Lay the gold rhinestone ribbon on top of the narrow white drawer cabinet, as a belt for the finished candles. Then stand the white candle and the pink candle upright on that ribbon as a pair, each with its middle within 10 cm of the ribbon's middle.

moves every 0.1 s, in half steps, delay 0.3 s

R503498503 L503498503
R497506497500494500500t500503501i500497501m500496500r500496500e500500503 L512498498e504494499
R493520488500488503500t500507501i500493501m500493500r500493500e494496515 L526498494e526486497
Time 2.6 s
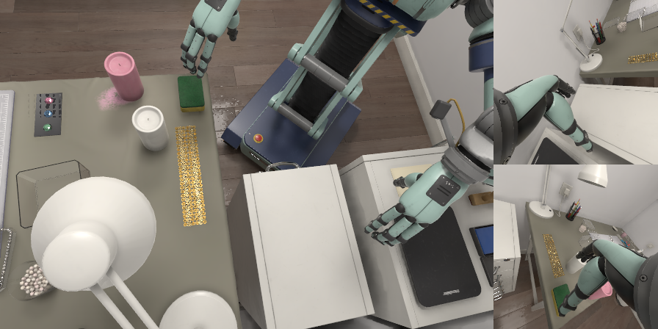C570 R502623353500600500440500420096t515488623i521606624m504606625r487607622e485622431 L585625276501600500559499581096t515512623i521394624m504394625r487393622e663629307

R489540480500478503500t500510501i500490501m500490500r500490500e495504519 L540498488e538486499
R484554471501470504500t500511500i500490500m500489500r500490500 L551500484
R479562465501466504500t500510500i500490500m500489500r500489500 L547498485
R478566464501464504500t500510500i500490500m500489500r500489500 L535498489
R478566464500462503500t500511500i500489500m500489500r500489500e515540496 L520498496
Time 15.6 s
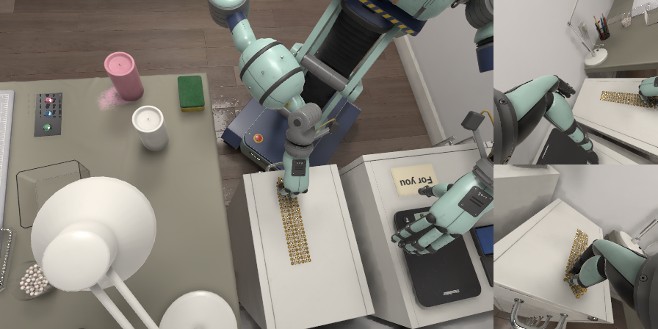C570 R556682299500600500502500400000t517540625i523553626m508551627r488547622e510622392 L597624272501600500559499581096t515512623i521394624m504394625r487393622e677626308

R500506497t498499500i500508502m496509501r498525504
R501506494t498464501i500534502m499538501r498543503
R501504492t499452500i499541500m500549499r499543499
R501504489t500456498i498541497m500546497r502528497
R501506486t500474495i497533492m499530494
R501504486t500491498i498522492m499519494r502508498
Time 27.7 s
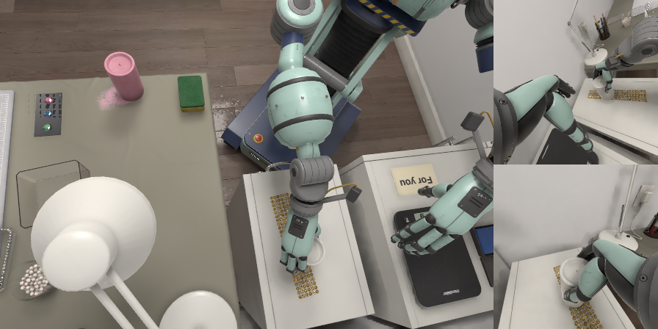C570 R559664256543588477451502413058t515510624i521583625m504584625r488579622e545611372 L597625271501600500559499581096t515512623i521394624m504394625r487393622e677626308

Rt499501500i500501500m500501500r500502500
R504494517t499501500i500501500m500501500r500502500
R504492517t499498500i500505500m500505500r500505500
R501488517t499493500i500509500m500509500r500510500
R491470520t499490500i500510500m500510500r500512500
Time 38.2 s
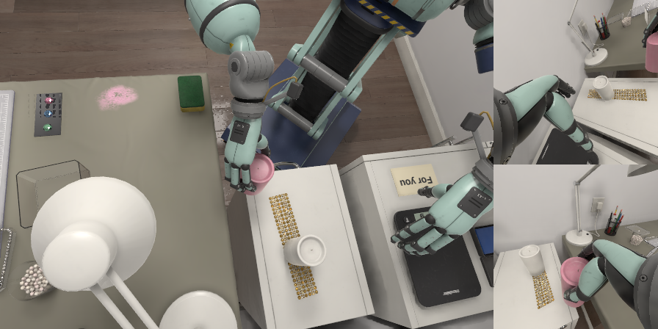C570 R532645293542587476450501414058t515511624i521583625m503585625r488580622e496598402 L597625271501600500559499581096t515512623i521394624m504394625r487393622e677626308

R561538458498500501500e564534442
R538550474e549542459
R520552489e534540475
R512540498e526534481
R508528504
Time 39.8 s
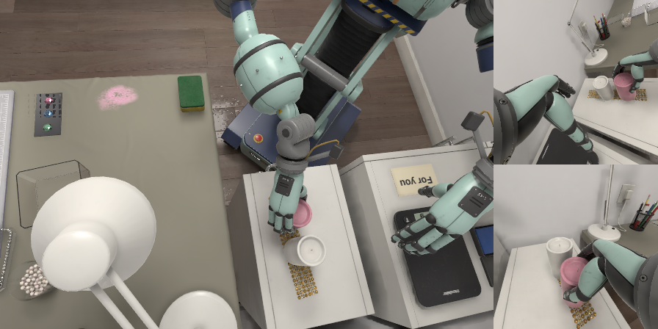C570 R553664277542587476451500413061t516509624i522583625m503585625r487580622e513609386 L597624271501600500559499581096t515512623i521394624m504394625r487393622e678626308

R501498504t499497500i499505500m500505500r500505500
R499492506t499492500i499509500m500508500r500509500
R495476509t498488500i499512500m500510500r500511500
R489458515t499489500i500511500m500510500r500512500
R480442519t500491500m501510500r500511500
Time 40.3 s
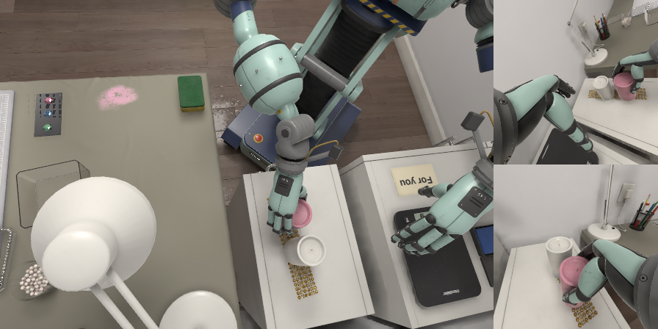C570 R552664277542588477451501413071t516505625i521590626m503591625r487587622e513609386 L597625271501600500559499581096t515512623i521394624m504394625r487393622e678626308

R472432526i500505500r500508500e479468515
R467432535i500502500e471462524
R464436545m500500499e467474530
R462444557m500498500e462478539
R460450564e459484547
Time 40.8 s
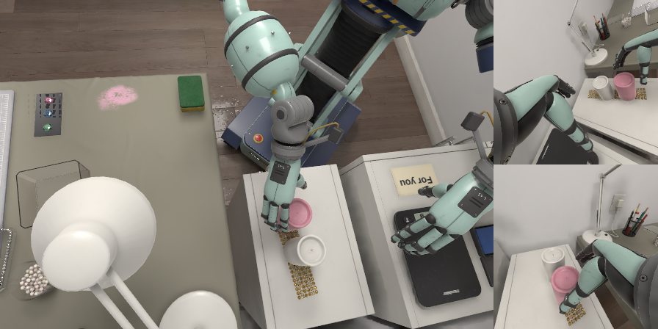C570 R546649282542587476450500413096t515492624i521603625m504604626r487602622e505599392 L597625271501600500559499581096t515512623i521394624m504394625r487393622e677626308

R467466558e468494540
R479474543
R490490526
hold
hold
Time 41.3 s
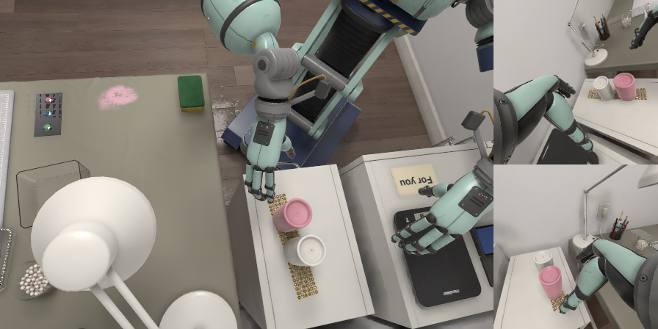C570 R536638296542587476450500413096t515491624i521602625m504602625r487602622e494594405 L597625272501600500559499581096t515512623i521394624m504394625r487393622e677626308

R503498503
hold
hold
hold
hold
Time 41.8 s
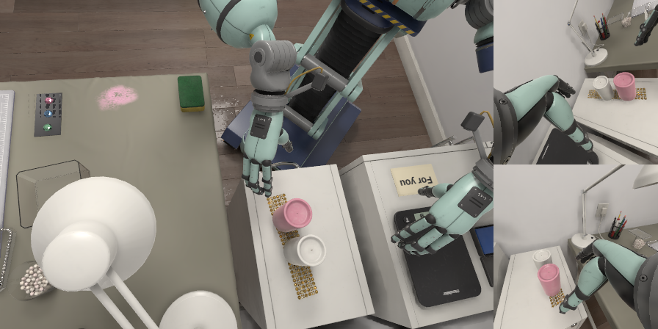C570 R536637296542587476451501413096t515491624i521602625m504602625r487602622e493593406 L597625271501600500559499581096t515512623i521394624m504394625r487393622e677626308

hold
hold
hold
hold
hold
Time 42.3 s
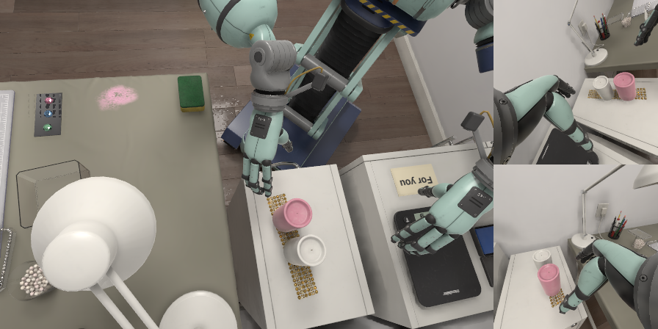C570 R536637296542587476451501413096t515491624i521602625m504602625r487602622e493593406 L597625271501600500559499581096t515512623i521394624m504394625r487393622e677626308

done
